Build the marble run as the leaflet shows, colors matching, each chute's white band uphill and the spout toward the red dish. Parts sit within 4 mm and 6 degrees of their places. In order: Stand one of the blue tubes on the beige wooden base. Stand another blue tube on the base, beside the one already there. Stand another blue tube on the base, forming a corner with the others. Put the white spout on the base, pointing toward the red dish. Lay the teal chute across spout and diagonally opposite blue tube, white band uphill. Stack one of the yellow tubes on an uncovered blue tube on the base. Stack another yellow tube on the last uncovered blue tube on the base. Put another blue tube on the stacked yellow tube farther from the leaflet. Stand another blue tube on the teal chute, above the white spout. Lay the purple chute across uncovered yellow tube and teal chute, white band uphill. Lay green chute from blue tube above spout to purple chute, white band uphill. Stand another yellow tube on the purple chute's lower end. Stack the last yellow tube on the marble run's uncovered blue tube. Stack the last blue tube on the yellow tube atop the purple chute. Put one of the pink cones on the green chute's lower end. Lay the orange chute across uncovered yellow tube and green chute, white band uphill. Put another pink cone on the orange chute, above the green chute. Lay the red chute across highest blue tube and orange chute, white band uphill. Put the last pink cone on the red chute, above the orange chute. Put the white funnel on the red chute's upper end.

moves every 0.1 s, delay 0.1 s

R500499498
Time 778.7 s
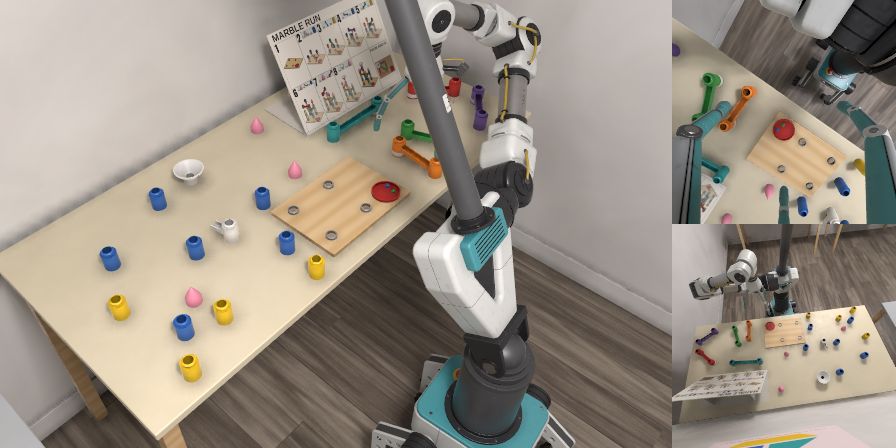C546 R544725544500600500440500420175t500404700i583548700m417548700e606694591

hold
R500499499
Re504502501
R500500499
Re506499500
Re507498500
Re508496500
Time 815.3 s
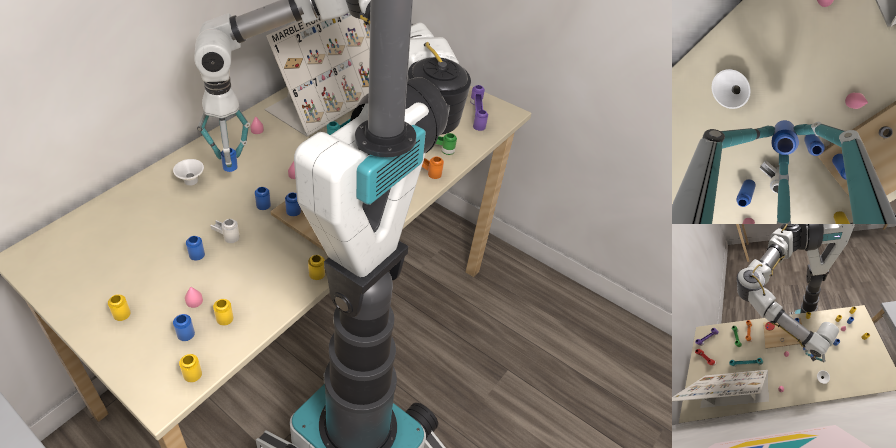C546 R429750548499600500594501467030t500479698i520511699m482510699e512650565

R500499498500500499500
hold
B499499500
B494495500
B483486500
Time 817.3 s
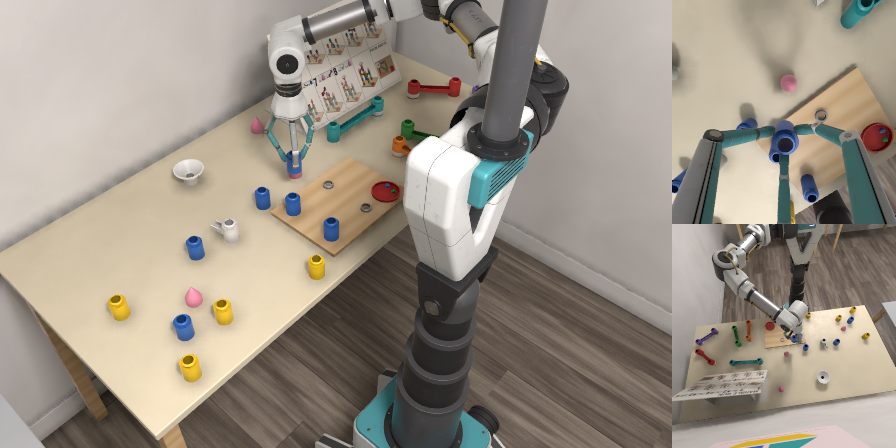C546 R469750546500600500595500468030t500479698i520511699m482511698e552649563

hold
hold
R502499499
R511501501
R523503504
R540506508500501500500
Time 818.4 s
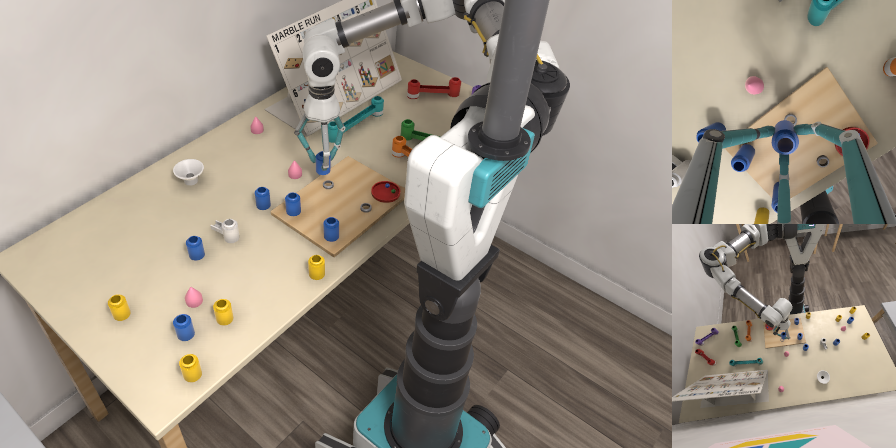C546 R489756551500600500594500467030t500479698i520511699m482511698e571652567

R504516499
R501511498
R500505499t501511497i478490492
hold
hold
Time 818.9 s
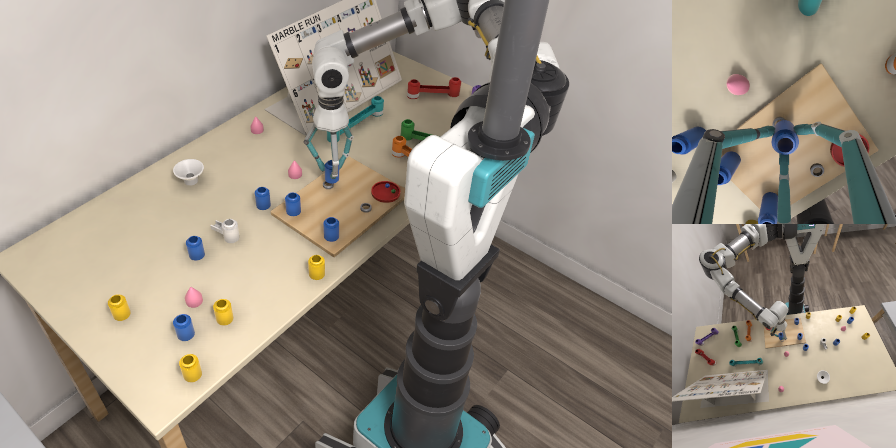C546 R493763552500600500594500467030t500479698i520511699m482511698e573655567

hold
R496499499
R492500500
R492501500
R495503500e492501499
R498504499
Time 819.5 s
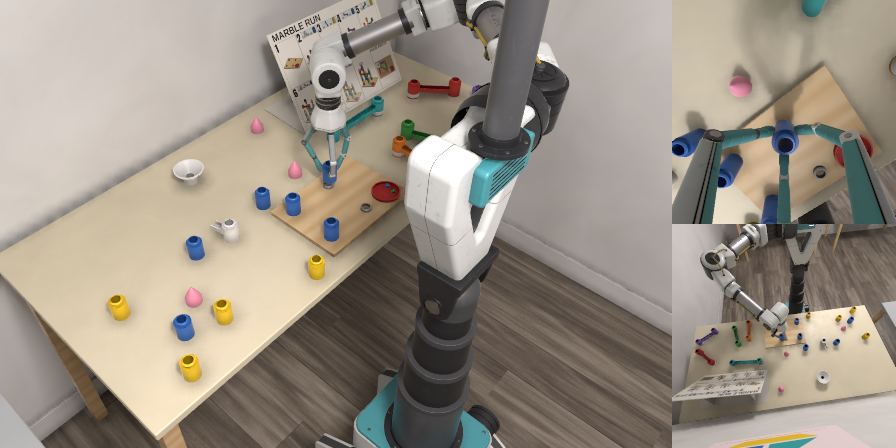C546 R491764552500600500594500467030t500479698i520512699m482511698e571655567

R500504499t501510498
R501506499
R500507499
R500508498
R500507498
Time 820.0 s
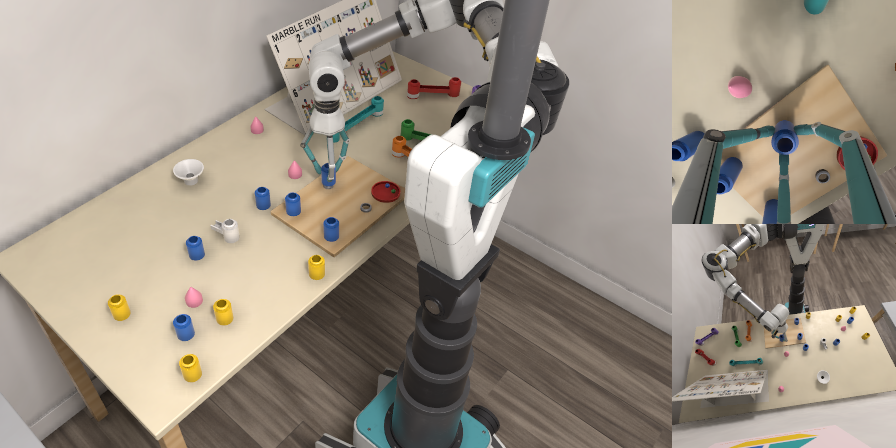C546 R491766552500600500594499467030t500479699i520511699m482511698e570656567

R500506499
R500505499
R500504499t501510497i478489491
hold
hold
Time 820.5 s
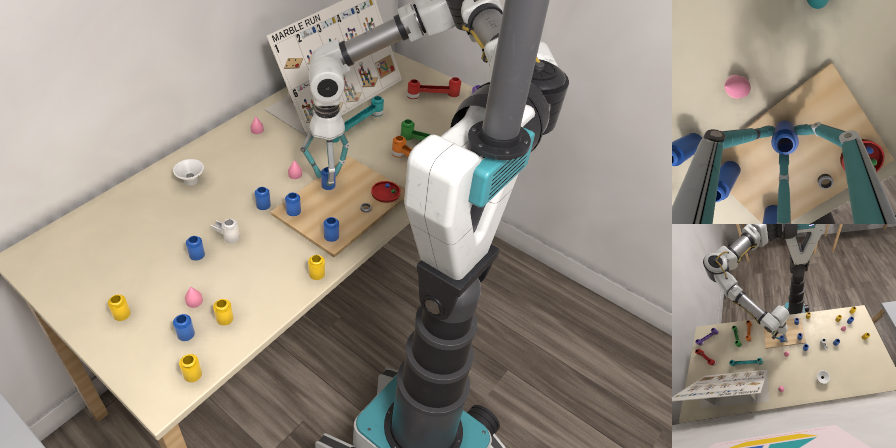C546 R491770552500600500594500467030t500479699i519511699m482510698e569657567

Rt501510497i479489492m519493493
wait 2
R501499499t500505499i489495497m510497497
R501498499t500500501i500500501m500500501
R500497499t500499500i501500500m499500500
R500497499t500499500i501501500m499501500
R500496499t500498499i501501499m499501499
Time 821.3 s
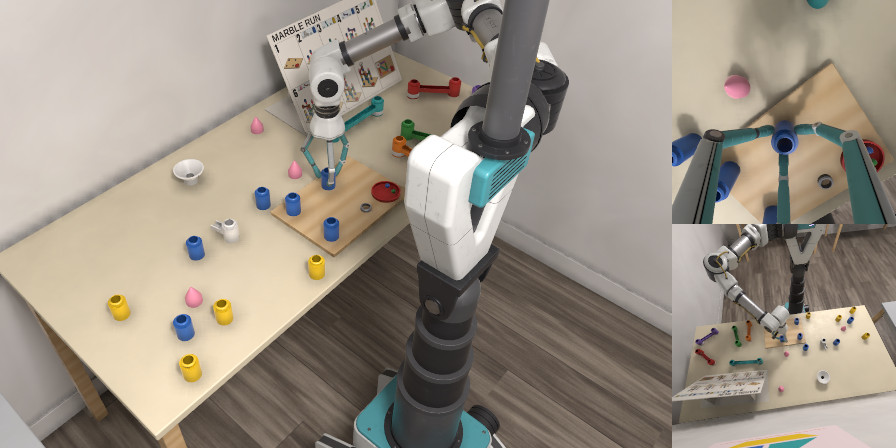C546 R491769552500600500594500467034t500477699i521512699m480511699e569657567

R500492498t500497500i502501500m498502500
R500478498t500491500i507504500m492505500
R498464496500499499500t500491501i507504501m492505501
R485458488500493500500
R471463477500487499500i503501501
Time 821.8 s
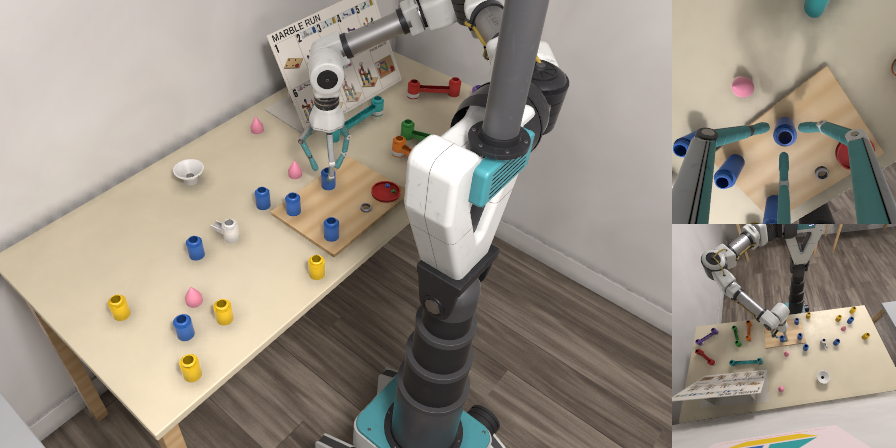C546 R490762552500600500595500468052t500467699i528516699m472516699e570655567

R456475467500482500500t500499500e457490493
R448486461500480500500
R445494458500480500500
R445497457500479500500
R445498457500479500500
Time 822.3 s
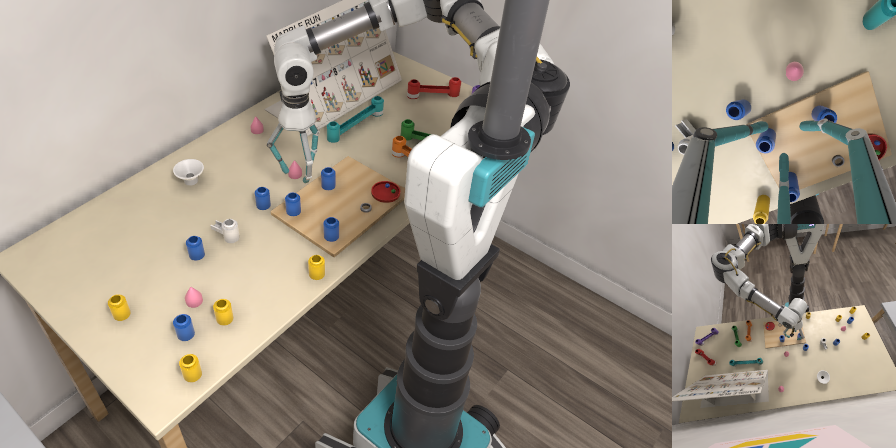C546 R472754538501600500600499493055t500466699i530517700m471517699e553651564

R445498457500479501500
R444498458500480501500
R444498458500480501500e445507469
R445499457500480501500e447507466
R446500458500480501500
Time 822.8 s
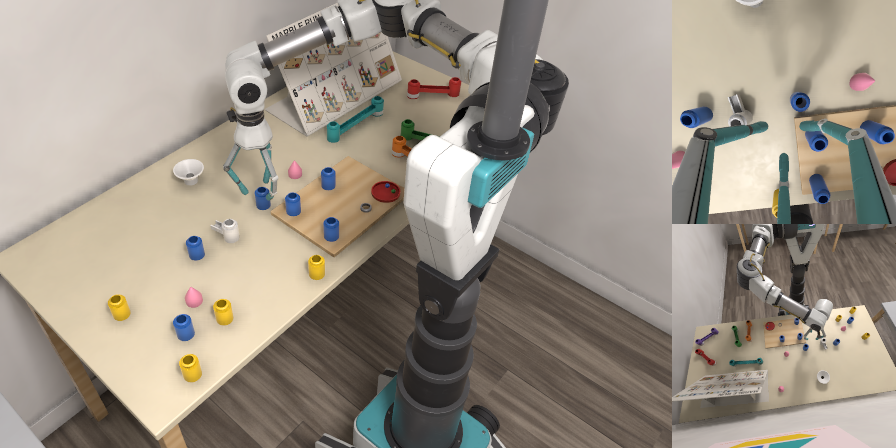C546 R448754521501600500597499523055t500466699i530517700m471517699e529654553

R454505464500483501500
R464510472500487501500
R479514483
R490514491
R498509497
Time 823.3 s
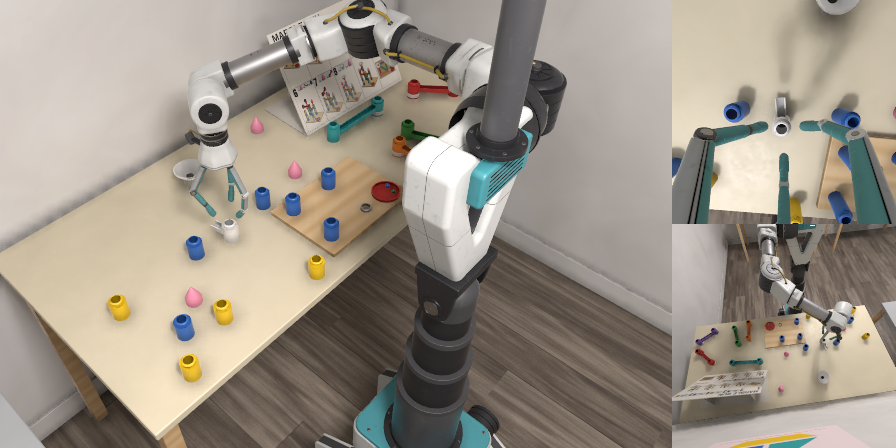C546 R432757509501600500591499541055t500466699i530517700m471517699e512658540

R500505499
hold
hold
hold
R501507498501499500500
R501517497
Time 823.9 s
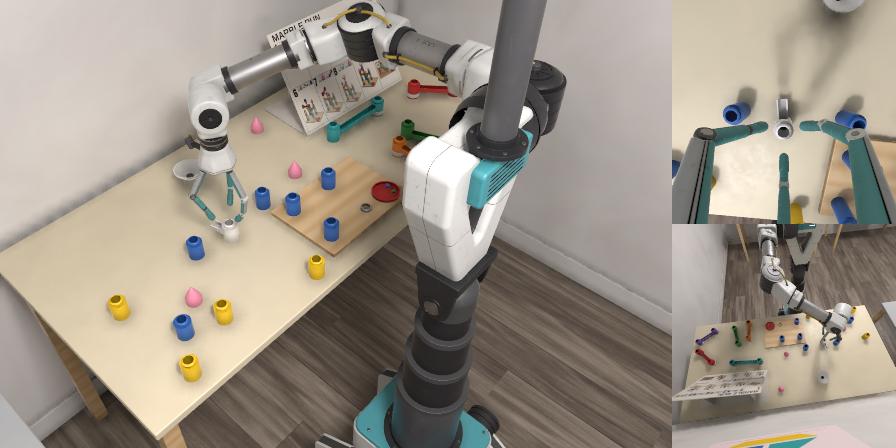C546 R432759509500600500591500542055t500466699i530517700m471517699e511660539

R501527497
R500531498
R500528498500500501500
R500521499t500502500i497498499m502499500
R500512499t500508500i492496499m507496500
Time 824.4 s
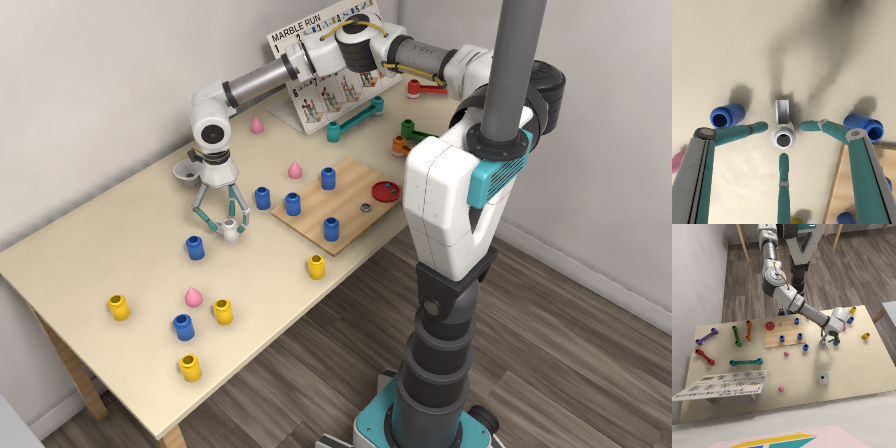C546 R432769509501600500591499542055t500466699i530517700m471517699e510666537

R500506499t500512500i489494500m510494500
Rt500506500i496498500m504497500
Rt500505499i494497499m507496499
Rt500510497i487493496m513493496
Rt500509498i488493497
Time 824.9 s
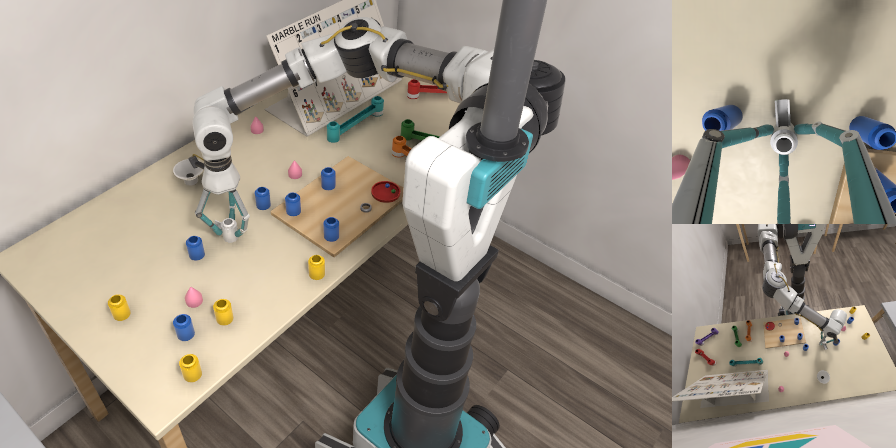C546 R432773509500600500591500542035t500476699i521512699m479512699e510668537

Rt500509498i487492496m513493496
Rt500510497i486492495m514492495
R500493499
R500483499
R504468500500506500500m513493496
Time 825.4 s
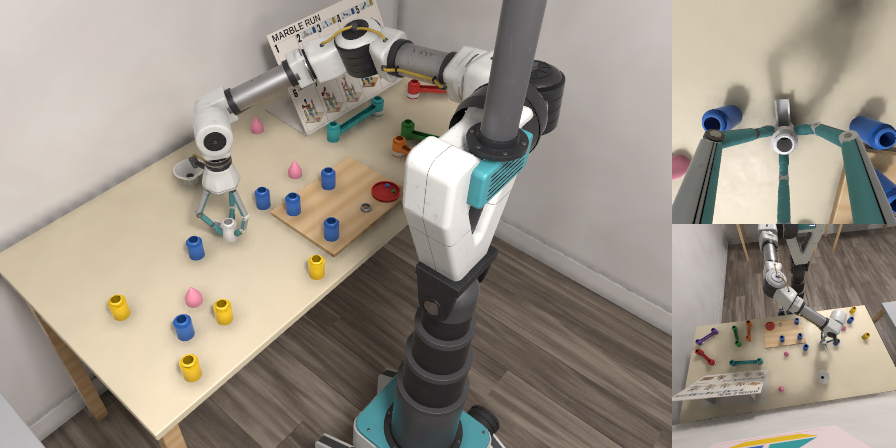C546 R432773509500600500591500542031t500478698i519511699m481511699e510668537

R510453501500517500500
R522449504500527500500
R536452508500533499500
R548464511500534499500e537470531
R557475514500535499500i484491495m515492496e545474533
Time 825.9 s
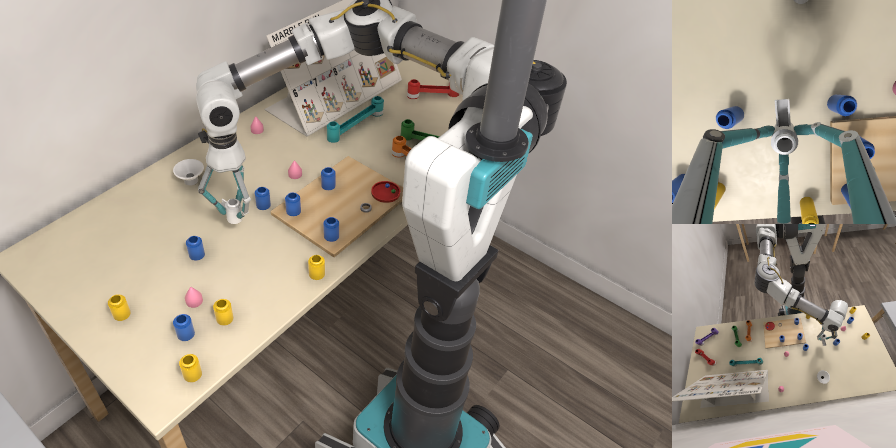C546 R437756510499600500598501519031t500478698i519511699m481511699e516657544

R561486515500535499500t500511497i482489494m517491494e547480531
R563493515500535499500t500513496i480488493m519490493
R564499515500535499500t500514496i479488492m520490493
R563502515500535499500
R564504515499535499500
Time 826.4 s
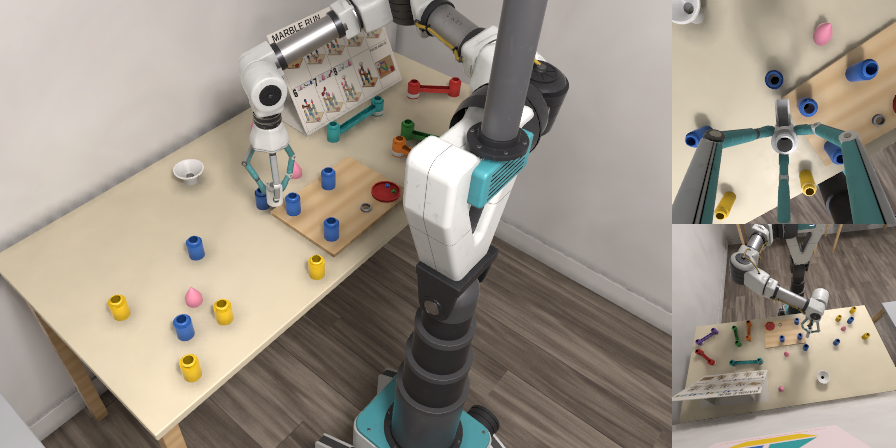C546 R462750517499600501595501469030t500479698i519511699m482510699e536648557

R564505515500535499500t500512497i481489493m517491494
R564505515500535499500t500510497i483490494m515492495
R563505515500535499500t500509498i484490495m514493496e561499514
R563505515500535499500i485491495m513494496e563499511
R563505515500535499500t500509498
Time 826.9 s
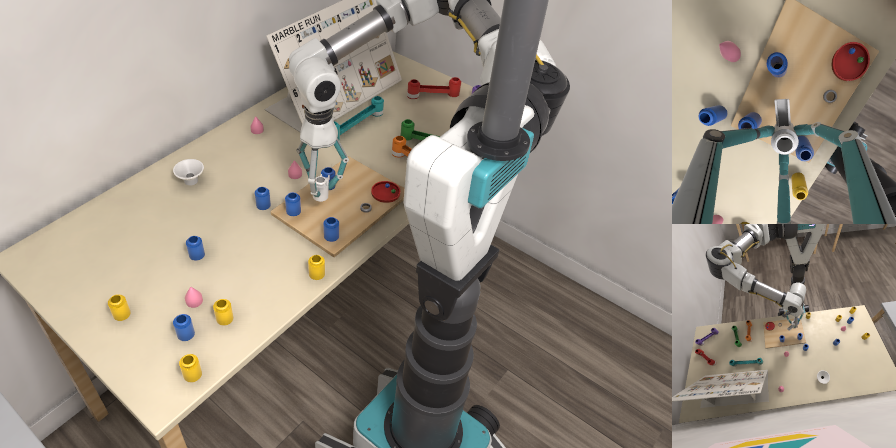C546 R487752523500600501571501430031t500479698i519511699m481510699e561647565

R559509513500532499500
R551514511500527499500
R537519508500519499500
R521521504500511499500
R508518501
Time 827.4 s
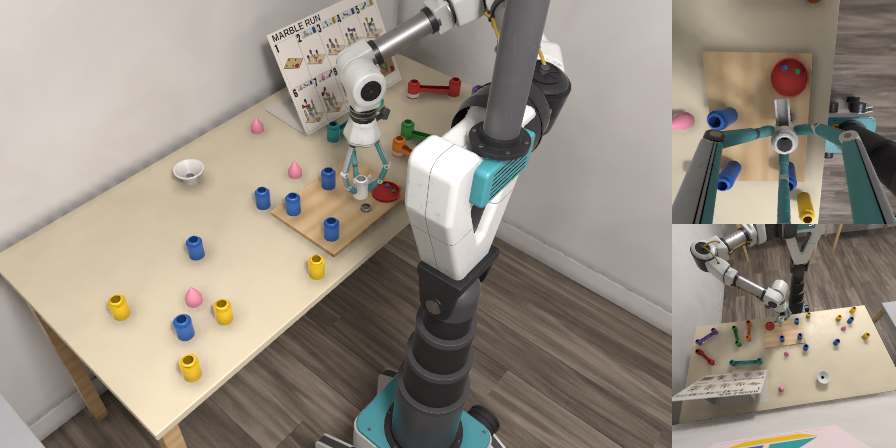C546 R512758530500600500531500405031t500478699i520511699m481510699e584650567

R502513499
R500508499
R500503499501500500500
hold
hold
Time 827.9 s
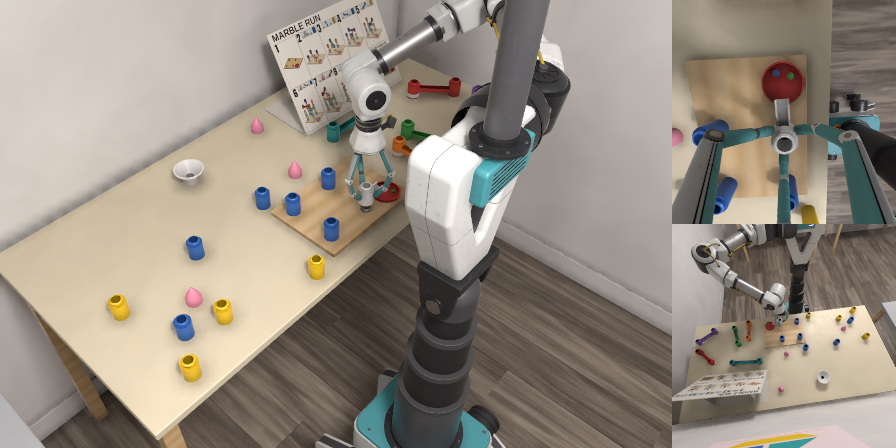C546 R514763531501600500527500404031t500478699i520511699m481510699e585652567

hold
R501503499500501500500
R501506499500503499500e499502500
R501509499e498504500
R500510498e499503501
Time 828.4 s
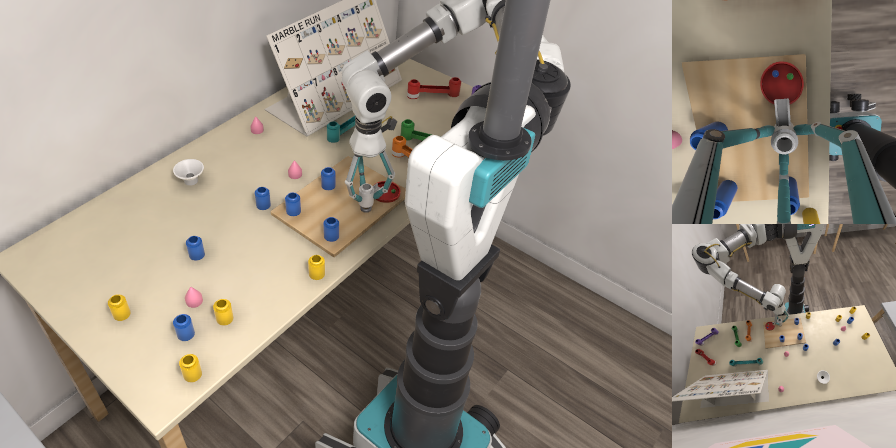C546 R515765531501600500525500403031t500478699i520511699m481510699e584653567

R500509498e499505500
R500508498e502503501
R500506499e501504500
R500506499e501504500
Re501502500
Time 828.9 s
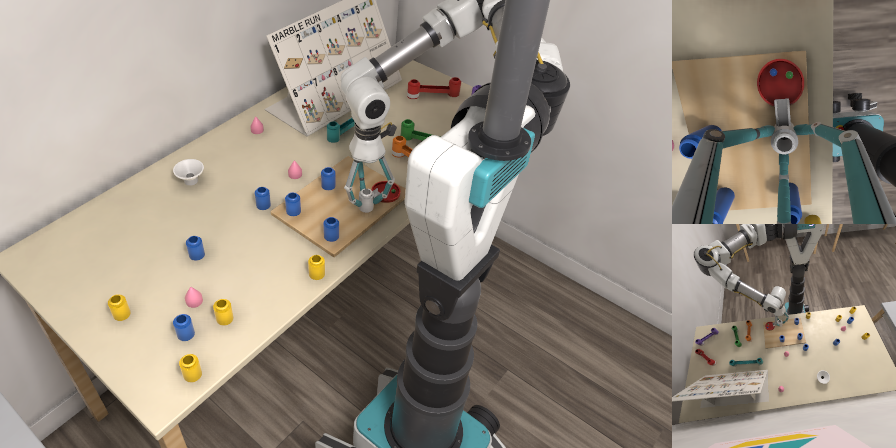C546 R515769531502600500524500403031t500478699i520511699m481510699e582654568

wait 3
Rt500504499i492495498m507497498
R500498499t500499500i500500501m500500501
Ri501500500m499500500
R500497499t500498500i501501500m499501500
R500496499t500498500i501501499m498501499
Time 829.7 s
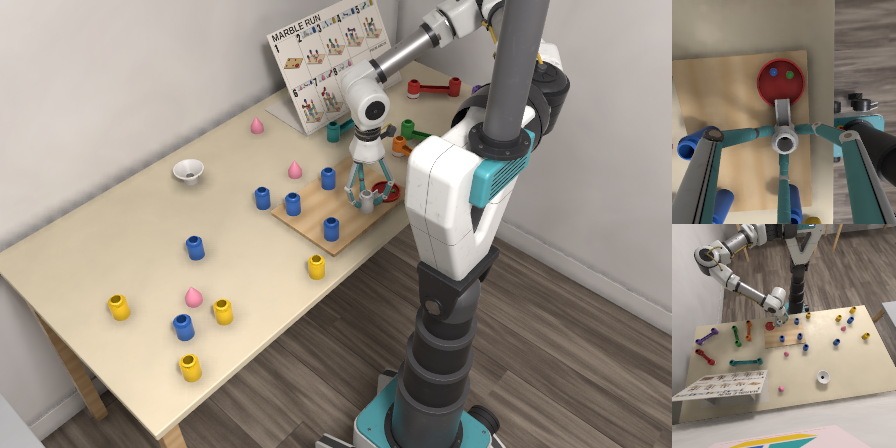C546 R515769531502600500524500403034t500477699i521512700m480511700e582654568

R500492498t500497500i502501500
R500479498t500492500i507504500m492504500
R500466501t500498500i502501500m497502500
R499460515499497501500t500500501
R499463532499493500500t500502501
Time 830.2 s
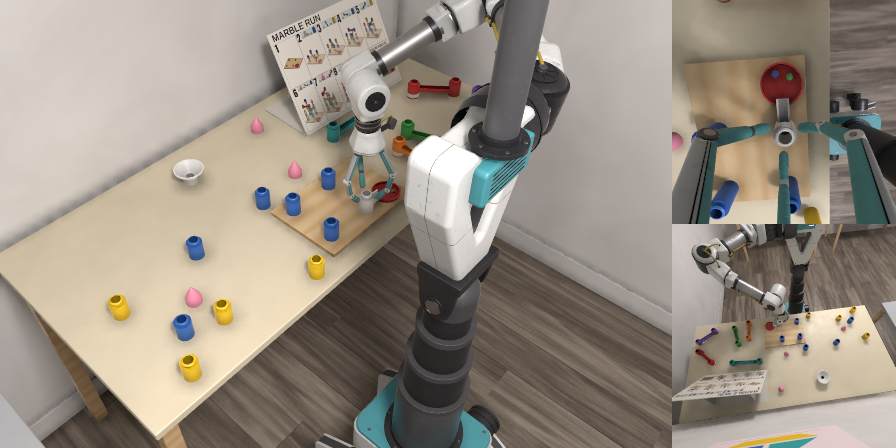C546 R515762531501600500524500403046t500471699i526515699m474515699e584652567

R498474549500490500500e529490497
R498485558500489500500m500500501e523494497
R497493563500489500500
R498497565500490500500
R498498565500489500500
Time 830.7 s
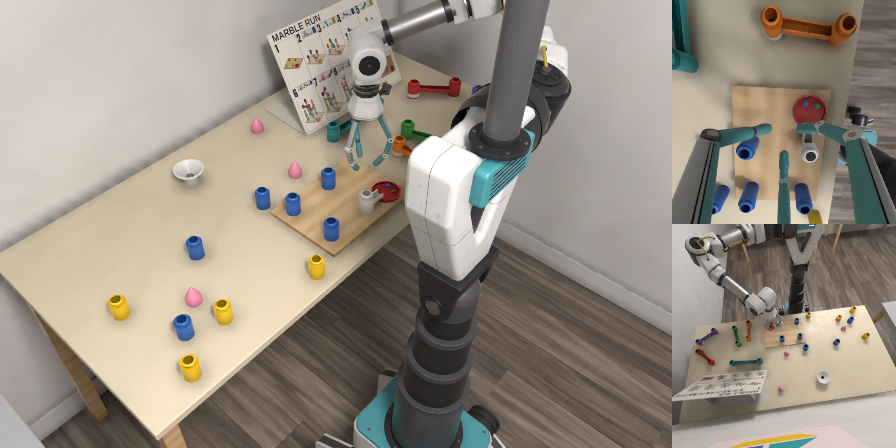C546 R514754550501600500536499407044t500472700i524514699m475514700e594648566

R498498565501489501500
R498498565501489501500
R498498565501489501500
R498498565501489500500e488501502
R497498564501489500500e485504502
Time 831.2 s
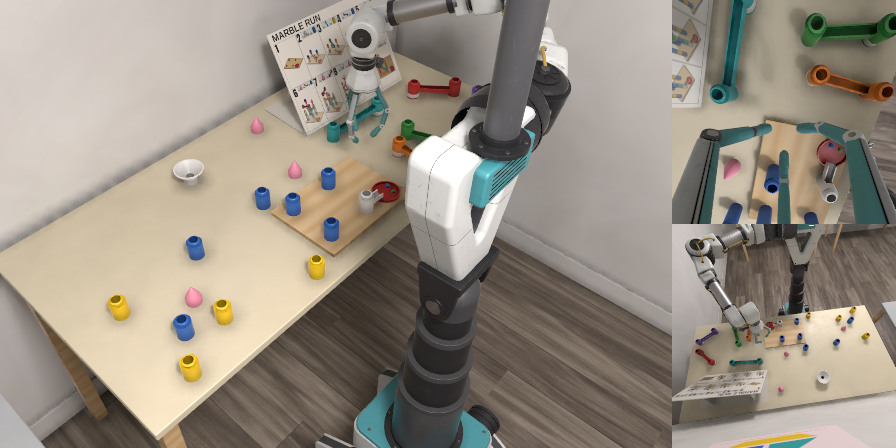C546 R513754581501600499551499414044t500472700i524514699m475514700e595650566

R497497564501489501500e481506503
R498498564501489501500e478508503
R498498565501489501500
R498500563502490501500
R497505554502492501500
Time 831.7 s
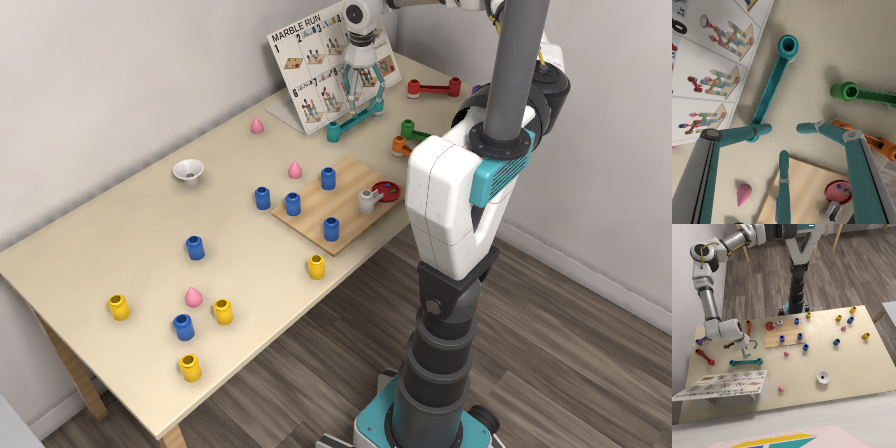C546 R512754606500600499563499422044t500472700i524514699m475514700e587652567

R499511540502494500500
R499513524501496500500
R500512510
R500508502
hold
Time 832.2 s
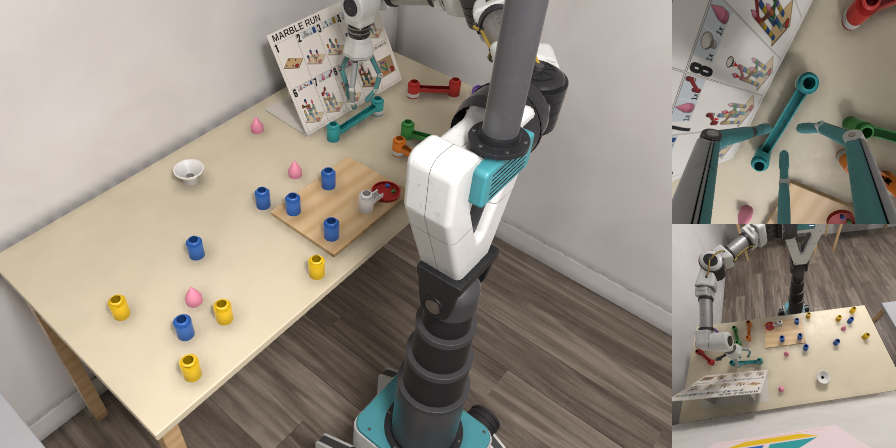C546 R511758622500600499570499428044t500472700i524514699m475514700e576658567

hold
hold
hold
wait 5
R501506497
R501516497
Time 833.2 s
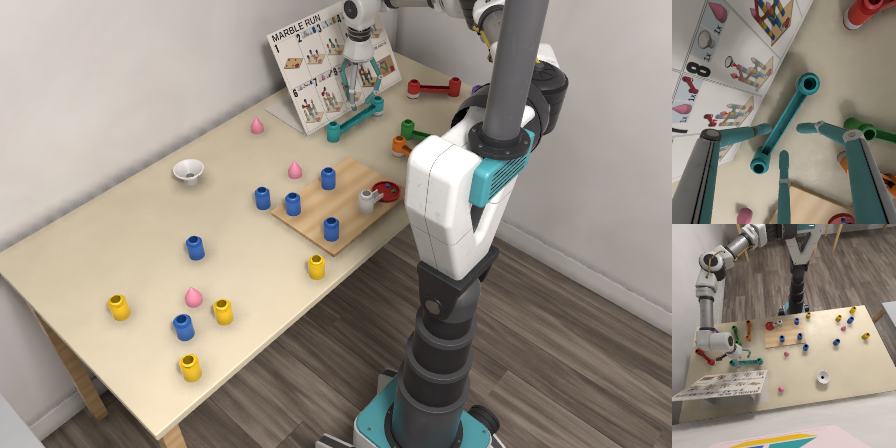C546 R511759623500600500570500428044t500472700i524514699m475514700e576658567

R501529497
R500536498
R500533498
R500525498t500503500i498499500m503498500
R501514498t500509500i493496500m508495500
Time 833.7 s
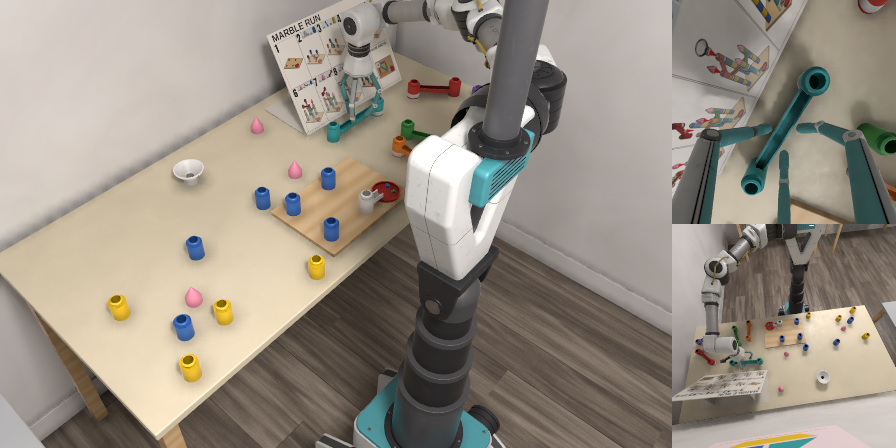C546 R511772622500600499570499428044t500472700i524514699m475514700e574664567

R501506498t500513500i490494500m511494500
Rt500506500i490494500m510494500
R500500498t500500499i501500500m506496499
Rt500506498i497497499m504496498
Rt500514496i490492496m510492495
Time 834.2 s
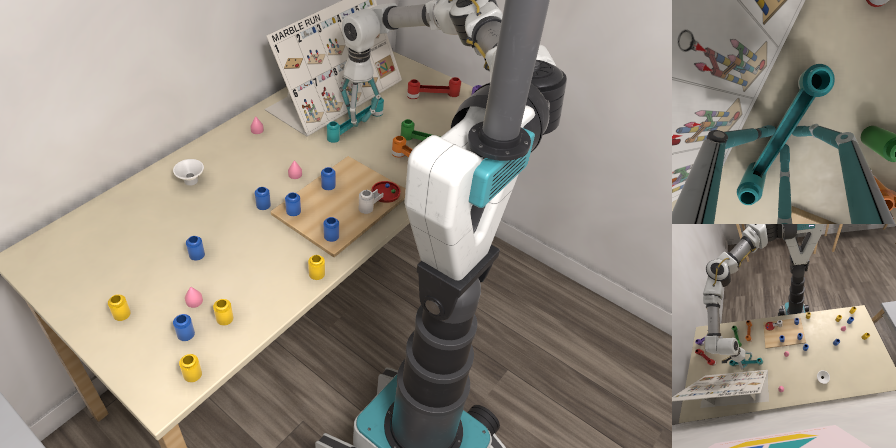C546 R511774622500600500570500428027t500479700i516511700m485511701e573666567

Rt500520494i481487492m517488492
Rt500521494i481486492m519485492
R500492498t500521493i487486493m514485493
R500482498t500519494i492486495m509485495
R499471493500493500500i493485495m507484495
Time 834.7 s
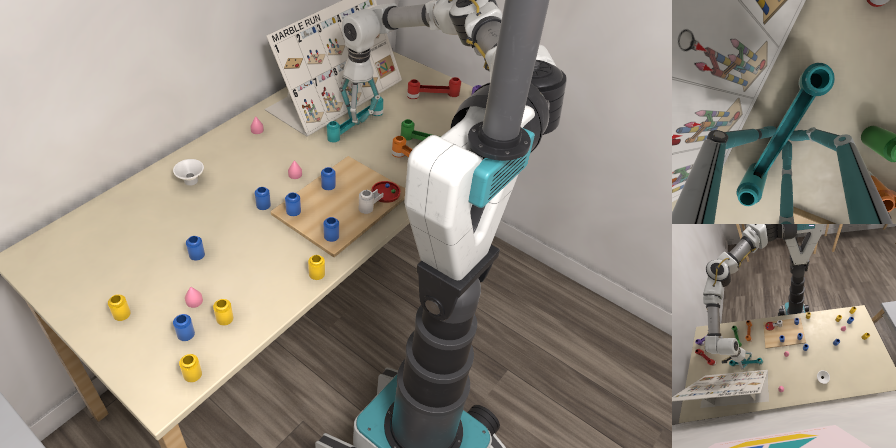C546 R511774622500600500570500428017t500481700i508510697m493510698e573667567

R497465482500482500500
R495467470500472500500i494485495m506483495
R492474461499467500500
R491480455499465500500i487489494m514488493e515484500
R490485453499464500500
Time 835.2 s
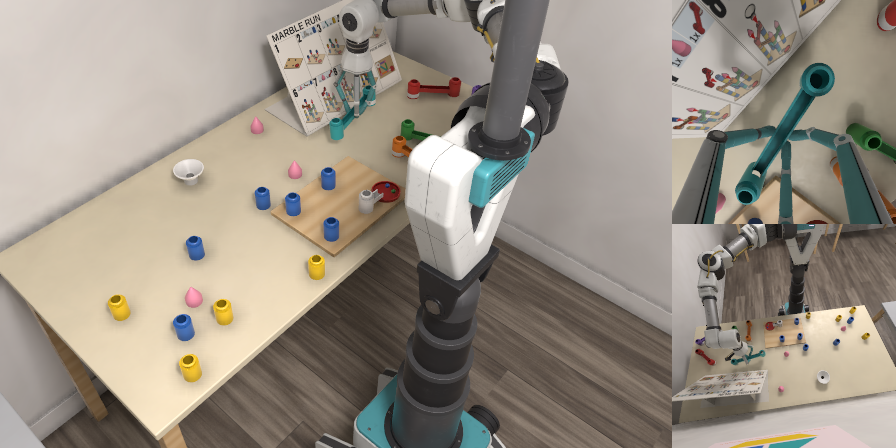C546 R509763613500600500588500453017t500480700i508509697m492509698e580659568

R490487451499464500500
R491489451498464500500
R491489451498464500500
R490489451498464501500
R490489450498464501500
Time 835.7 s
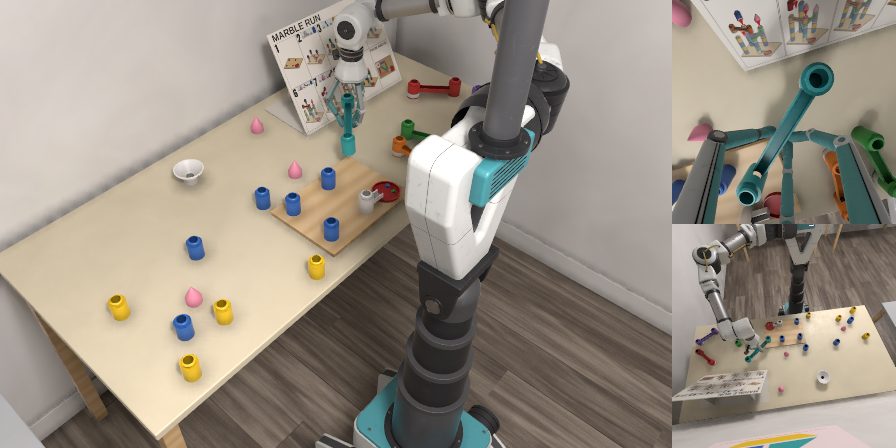C546 R505758593500600498600500504015t500480700i506509697m495510697e584654567

R490489451499465501500
R490489451499465501500
R490489451499465501500e497493500
R490489451498464501500
R490489451498464501500
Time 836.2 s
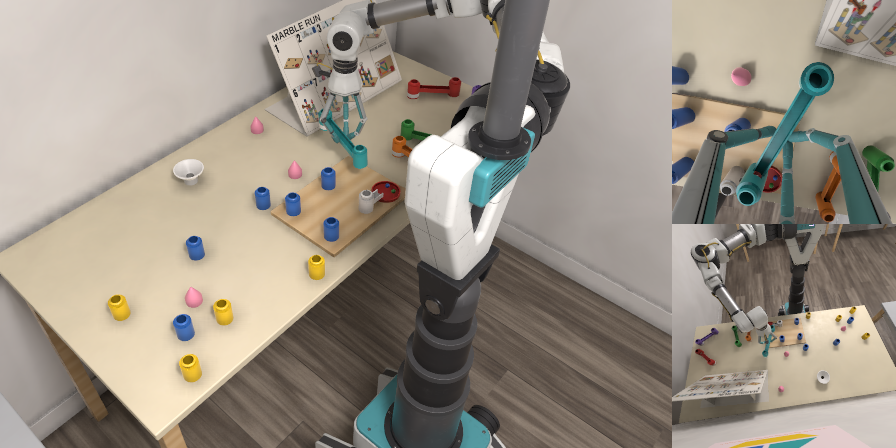C546 R501754575500600497588501548015t500480700i506509697m495510697e585652567

R490489451498464501500
R490489451499464501500
R490489451499464501500
R490489451499465502500
R490489451499465502500
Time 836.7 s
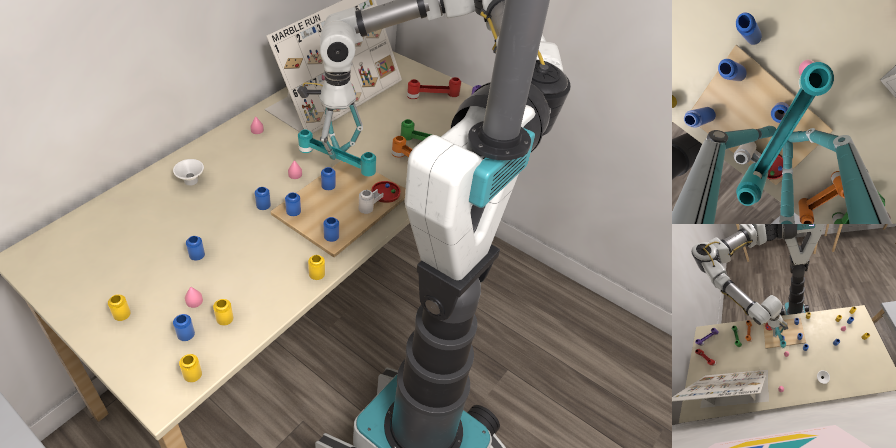C546 R497750555500600496551504586015t500480700i506509697m495510697e580650567

R490490451498465502500e483496499
R490494453498467502500
R491501458498471501500
R494509468499479501500i490488495m510487495
R497515481
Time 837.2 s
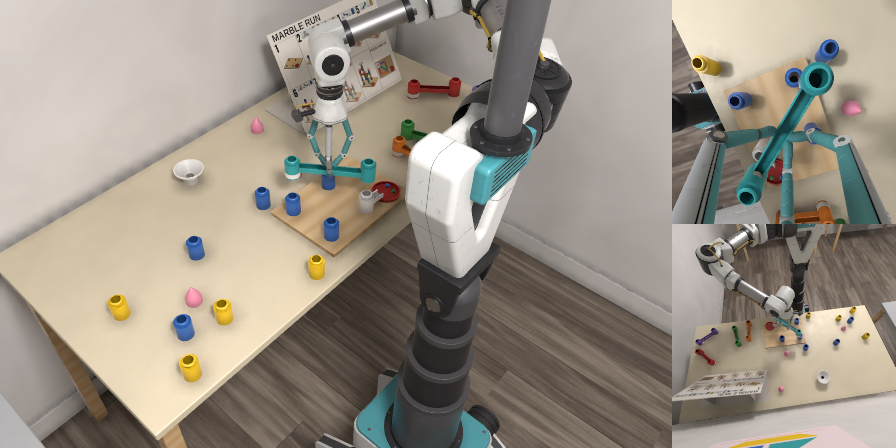C546 R492748534500600494501506600015t500480700i506509697m496510697e572649567

R499516491
R500513497
R500508498
R500503499
hold
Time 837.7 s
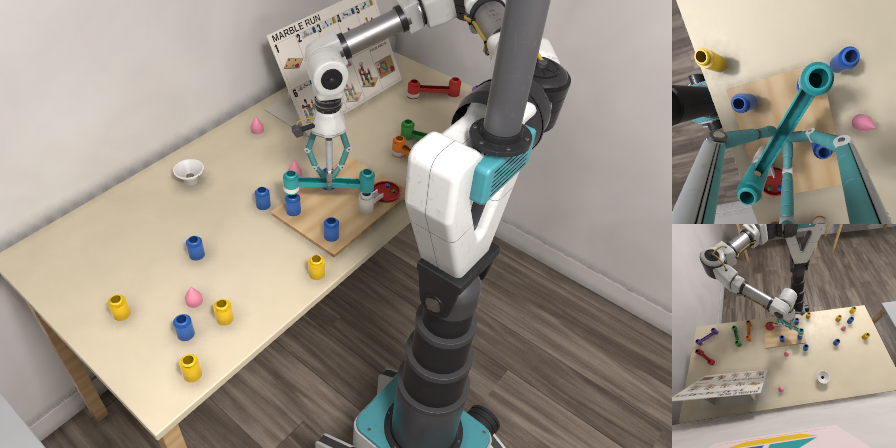C546 R492754531500600493495507600015t500480700i506509697m496509697e569652567

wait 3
R501502498500500499500
R501506498499501498500
R501509498
R501509499
R500509499500500499500
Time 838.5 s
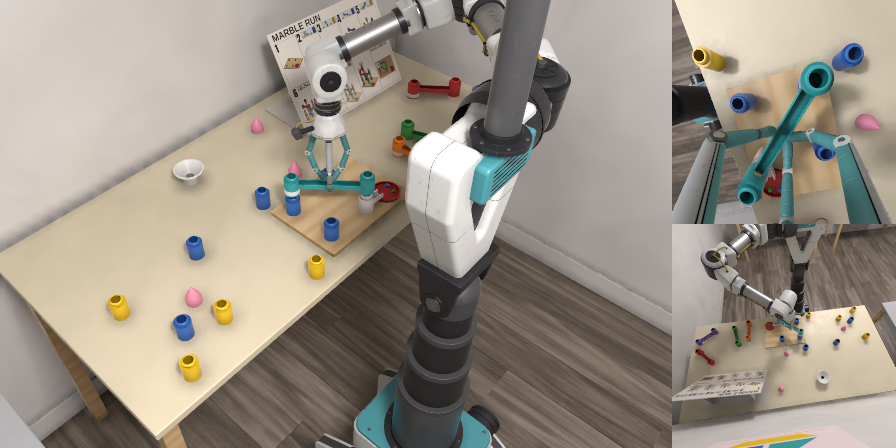C546 R492756531502600492496508600015t500480700i506509697m496509697e568653567

R500508499
R500507499
R500505499
R500503498m509486494
R500501498
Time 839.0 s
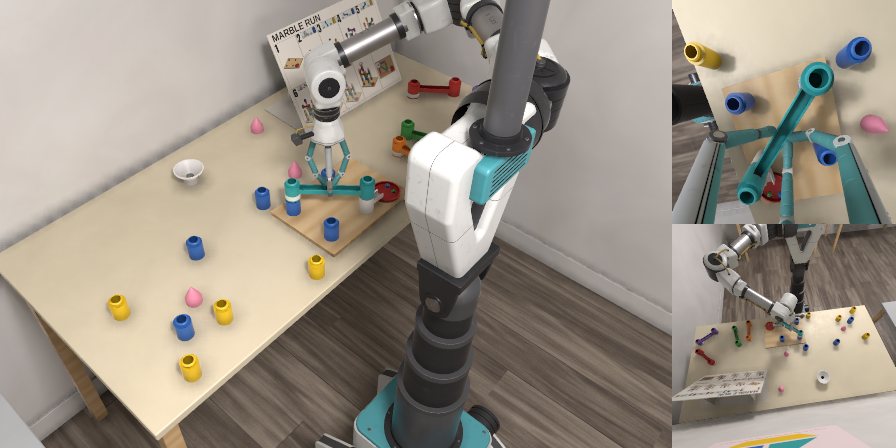C546 R492760531503600492496508600015t500480700i506509697m496509697e567655567

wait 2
Rt500510497i495494497m505493497
R500498499t500499500i500500501m500500501
Ri501500500m499500500
R500497499t500499500i501501500m499501500
R500496498t500499500i502501500m498501500
R500491498t500498500i503501500m497501500
R500477498t500492499i511504501m487504501
